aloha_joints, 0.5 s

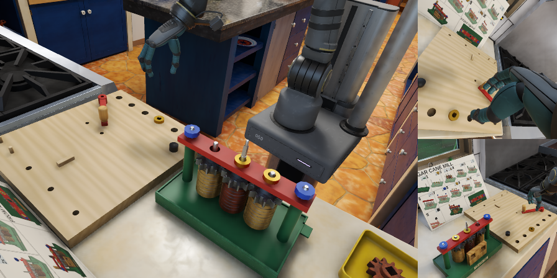R joints -7 -4 -40 108 8 39 -17, 433 -212 181, 0 0 -100, 93 -36 0, 43, tips 13 11 105, 18 67 106, 4 67 106. Torso joints 532. Base. Camera 846 267 471, -63 -48 -61, -67 74 11
[-0.127, -0.077, -0.700, 1.891, 0.133, 0.680, -0.291, 0.54, 0.013, 0.011, 0.105, 0.018, 0.067, 0.106, 0.004, 0.067, 0.106, 0.532, 0.000, 0.000, 0.000]

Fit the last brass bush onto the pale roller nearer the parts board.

[-0.071, 0.081, -0.713, 2.075, 0.452, 0.402, -0.554, 0.54, 0.013, 0.011, 0.105, 0.018, 0.067, 0.106, 0.004, 0.067, 0.106, 0.532, 0.000, 0.000, 0.000]
